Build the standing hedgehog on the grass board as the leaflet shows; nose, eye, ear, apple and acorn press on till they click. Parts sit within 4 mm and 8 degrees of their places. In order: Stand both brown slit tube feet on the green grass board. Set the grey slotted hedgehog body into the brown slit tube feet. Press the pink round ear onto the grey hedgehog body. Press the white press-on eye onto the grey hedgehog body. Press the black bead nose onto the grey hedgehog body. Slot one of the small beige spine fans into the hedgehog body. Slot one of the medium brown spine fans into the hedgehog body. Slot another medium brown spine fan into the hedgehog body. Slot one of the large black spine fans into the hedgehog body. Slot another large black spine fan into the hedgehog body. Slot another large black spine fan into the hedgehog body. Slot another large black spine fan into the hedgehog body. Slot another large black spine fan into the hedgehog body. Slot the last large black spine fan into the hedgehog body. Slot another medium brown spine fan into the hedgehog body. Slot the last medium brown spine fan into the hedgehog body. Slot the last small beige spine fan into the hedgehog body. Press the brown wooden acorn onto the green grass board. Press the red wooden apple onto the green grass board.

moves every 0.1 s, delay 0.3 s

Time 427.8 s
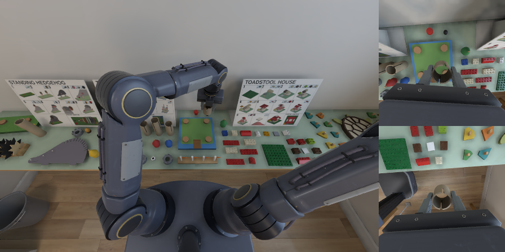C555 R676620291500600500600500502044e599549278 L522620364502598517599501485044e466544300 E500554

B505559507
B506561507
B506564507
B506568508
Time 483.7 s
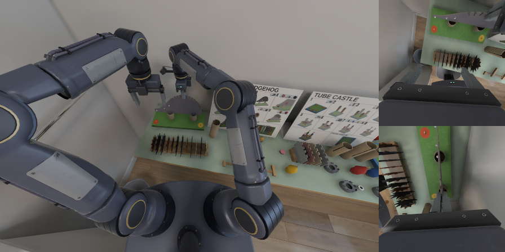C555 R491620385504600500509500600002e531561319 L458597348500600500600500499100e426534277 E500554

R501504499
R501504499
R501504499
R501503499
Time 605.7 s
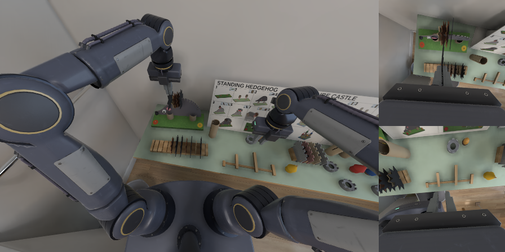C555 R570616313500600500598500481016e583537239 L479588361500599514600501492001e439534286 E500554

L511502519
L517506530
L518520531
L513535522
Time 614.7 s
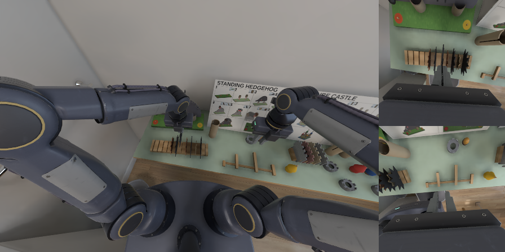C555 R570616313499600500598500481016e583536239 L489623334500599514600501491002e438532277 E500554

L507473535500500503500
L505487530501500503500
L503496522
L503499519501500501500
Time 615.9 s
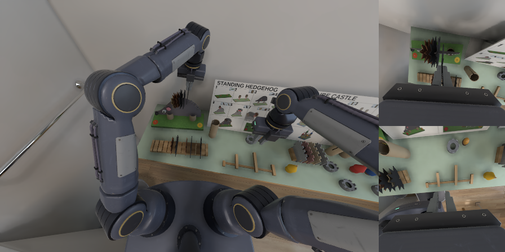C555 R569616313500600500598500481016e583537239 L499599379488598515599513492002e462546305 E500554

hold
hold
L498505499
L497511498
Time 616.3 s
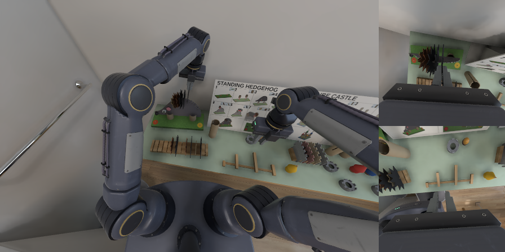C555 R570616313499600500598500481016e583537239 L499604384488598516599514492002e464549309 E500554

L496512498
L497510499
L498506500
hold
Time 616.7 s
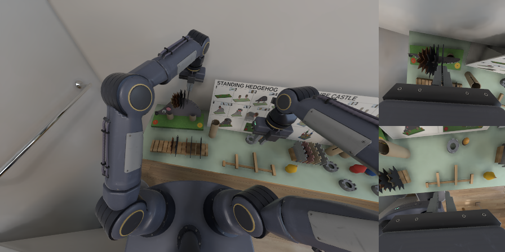C555 R569616313499600500598501481016e583537239 L498606384488598516599514492002e463549309 E500554

hold
hold
hold
L499501499
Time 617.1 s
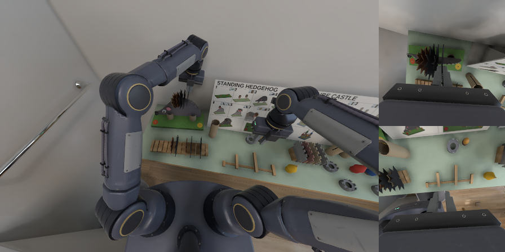C555 R569616313499600500598500481016e583537239 L498609384488598516599514492002e462549309 E500554

L499503499
L499505499
L498505499
L498505499
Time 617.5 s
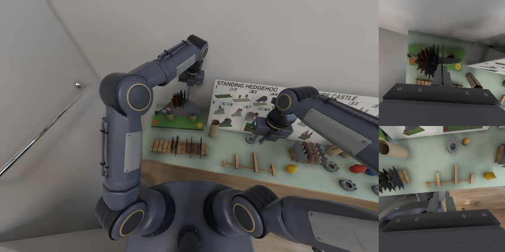C555 R569616313499600500598500481016e583537239 L498609384488598516599514492002e462549309 E500554

L498504499
L499505499
L499505499
L499505499
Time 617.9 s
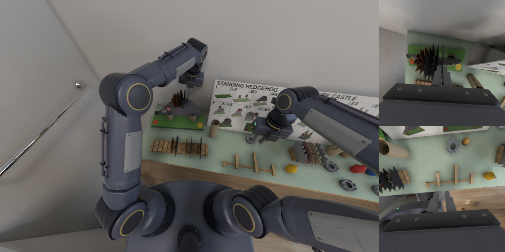C555 R569616313499600500598500481016e583537239 L498612384488598516599514492002e462549309 E500554

L499505499
L498505498
L498504498
hold
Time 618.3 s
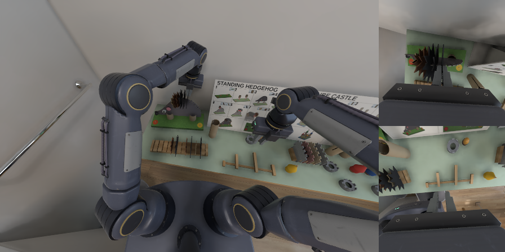C555 R570616313499600500598500481016e583537239 L497614384487598516599514492002e462549309 E500554

hold
L499501499500500500514
L499501499500500500507
hold
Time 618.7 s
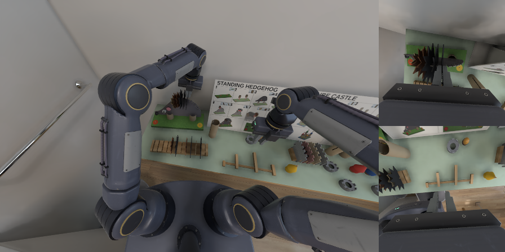C555 R569616313499600500598501481016e583537239 L497616384488598516599514492002e461549309 E500554

hold
R494501501500500500497 L500493498
R483505504500499500507 L502480496
R468511508500498500500 L500474494
R453516513500498500500 L494479492
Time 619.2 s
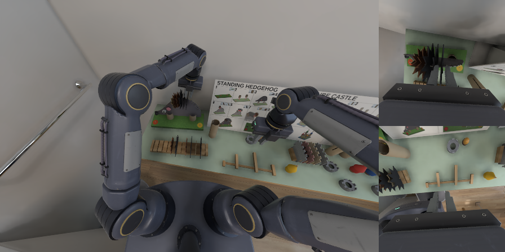C555 R569616313499600500598500481016e583537239 L497617384488598516599514492016e462549309 E500554

R443519516501497500500 L488487493
R440520516501497500500 L484494493
R441520516500497500500 L475498490
R443520515500497501500 L461499485
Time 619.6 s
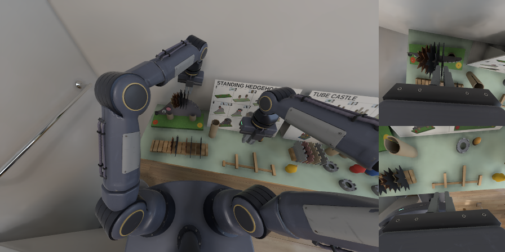C555 R557621317500600499599500483013e581534248 L497608382488598516599514492007e461547307 E500554

R446520514501497501500 L450499480
R447522512501497501500 L443499476
R458523510 L440499475
R478522506501499501500 L440499476
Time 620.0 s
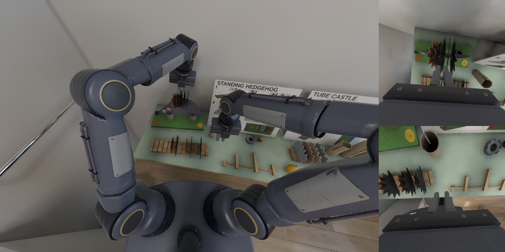C555 R532630324500600499599500488013e570532269 L486607378488598516599514492007e453542301 E500554

R493517503 L441500476
R499509500 L441501477
R500502500 L441503477
L442505476
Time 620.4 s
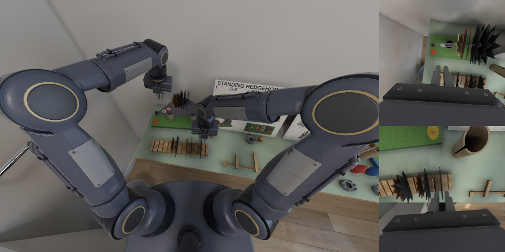C555 R515640329500600500600500491013e558533284 L460607368488598516599513492007e437535287 E500554

L441506475
L441506474
L444505475
L445505478
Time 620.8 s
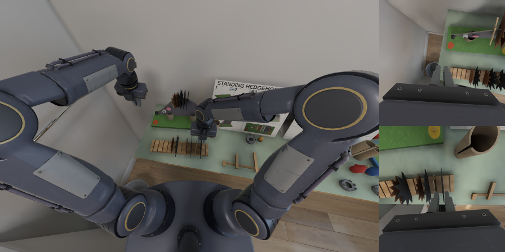C555 R515643329499600500600501491013e557534286 L434609358488598516599513492007e426533273 E500554

L451504481
L466503486
L479502490
hold
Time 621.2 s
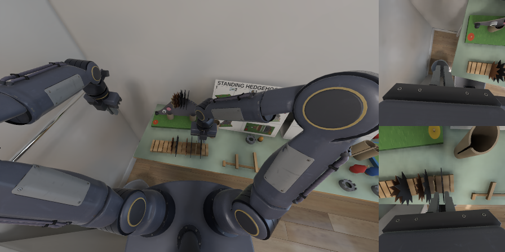C555 R515643329499600500600501491013e557534286 L409611347488598516599513492007e421533263 E500554

L499499498
hold
hold
hold
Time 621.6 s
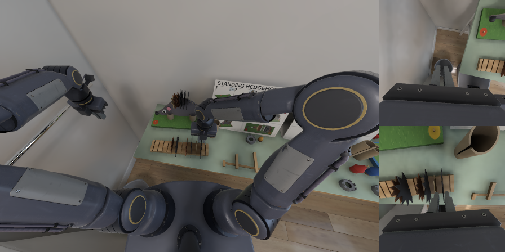C555 R515643329499600500600501491013e557534286 L398613343488598516599513492007e420533260 E500554

hold
R502500499 L502499500
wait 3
R501508498
R502517498500499500500
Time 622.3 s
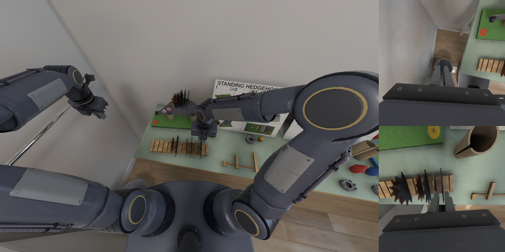C555 R515643329499600500600501491013e557534286 L399613343488598516599514492007e420533260 E500554

R502519498 L501500499
R502515498500499500487
R502508498
R501502499
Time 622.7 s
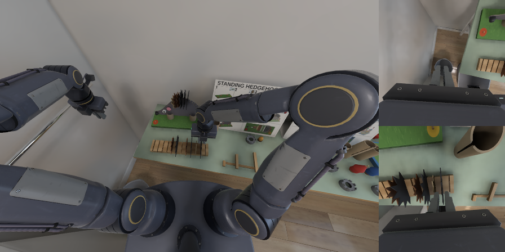C555 R515647329500600500600500492013e556535288 L399613343488598516599514492007e420533260 E500554

hold
hold
hold
R501497499
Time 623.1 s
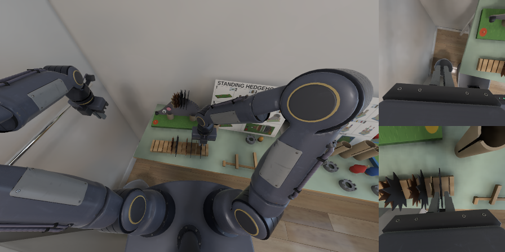C555 R516651329500600500600500493005e554536290 L399613343488598516599514492007e420533260 E500554

R501486499
R500472499
R500459500
R501450500
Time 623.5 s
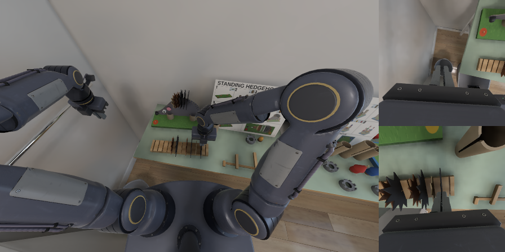C555 R516651329499600500600501493002e555536290 L399613343488598516599514492007e420533260 E500554

R501446502500501501500
R501444503500501503500
R500442507500500504500
R498441515500500506500
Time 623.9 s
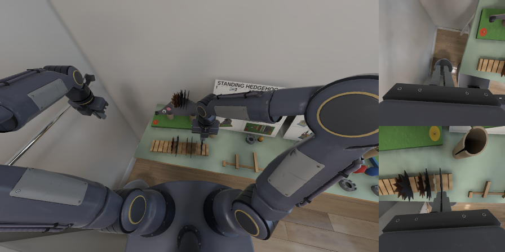C555 R516634329499600500600501493002e561533281 L399613343488598516599514492007e420533260 E500554

R493452532500500507500
R490467548501500507500
R489482559501500507500
R490491564501500507500
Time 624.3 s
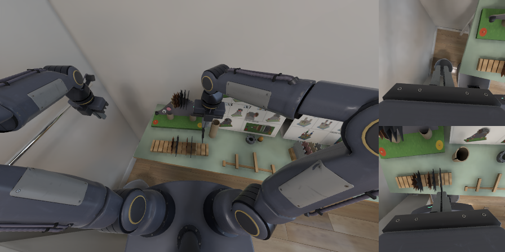C555 R515609333493600501599507492002e566531273 L399613343488598516599514492007e420533260 E500554

R491498563501501506500
R492501561502501506500
R494502550502500505500
R496503537501500504500
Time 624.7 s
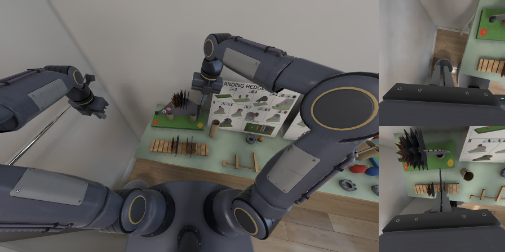C555 R511599357483599501598517492002e559535288 L399613343488598516599514492007e420533260 E500554

R497503524
R497505513501500502500
R496511506
R496516504
